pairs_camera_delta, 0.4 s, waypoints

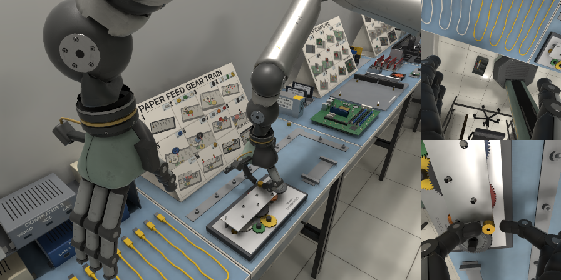R 135 125 838, 5 83 55, -71 -36 61, 21, tips 0 -20 129, 23 102 129, 0 18 131, -23 99 132. L -99 104 410, 5 83 55, 49 -50 71, 126, tips 0 76 145, 23 -74 147, 0 -74 147, -23 -74 147. Base. Camera 1426, -5 -83 -55

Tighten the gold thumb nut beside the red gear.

R: position x=+0 y=+0 z=+0 rotation rx=+0.0 ry=+0.2 rz=+0.1 grip=-9 thumb thumb_x=+0 thumb_y=+1 thumb_z=+0 index index_x=+0 index_y=+0 index_z=+0 middle middle_x=+0 middle_y=-8 middle_z=+0 ring ring_x=+0 ring_y=+3 ring_z=-3 | L: position x=+0 y=+0 z=+0 rotation rx=+0.0 ry=+0.0 rz=+0.1 | base forward=+0 left=+0 turn_left=+0.0
